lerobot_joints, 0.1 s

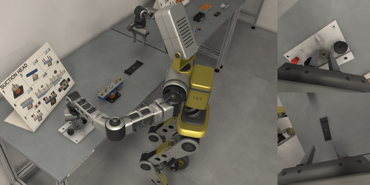R joints 107 70 -78 117 -70 112 -17, 341 -298 1053, 0 0 -100, 93 -37 0, 60. L joints 88 49 -92 81 89 -86 -34, 514 297 871, 0 0 -100, 91 41 0, 28. Torso joints 355. Base. Camera 3 1228 2118, 15 -71 -69, -97 -25 5
{"right_j1.pos": 107.4, "right_j2.pos": 70.1, "right_j3.pos": -78.1, "right_j4.pos": 117.5, "right_j5.pos": -70.3, "right_j6.pos": 111.7, "right_j7.pos": -16.6, "right_grip.pos": 54, "left_j1.pos": 87.9, "left_j2.pos": 49.0, "left_j3.pos": -92.3, "left_j4.pos": 81.3, "left_j5.pos": 89.1, "left_j6.pos": -85.9, "left_j7.pos": -33.6, "left_grip.pos": 25, "t1.pos": 354.6, "forward.pos": 0.0, "left.pos": 0.0, "turn_left.pos": 0.0}

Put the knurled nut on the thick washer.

{"right_j1.pos": 107.5, "right_j2.pos": 70.2, "right_j3.pos": -78.1, "right_j4.pos": 117.6, "right_j5.pos": -70.3, "right_j6.pos": 111.7, "right_j7.pos": -16.6, "right_grip.pos": 54, "left_j1.pos": 90.1, "left_j2.pos": 49.1, "left_j3.pos": -91.1, "left_j4.pos": 82.4, "left_j5.pos": 90.0, "left_j6.pos": -88.9, "left_j7.pos": -31.5, "left_grip.pos": 17, "t1.pos": 354.7, "forward.pos": 0.1, "left.pos": 0.1, "turn_left.pos": 0.0}
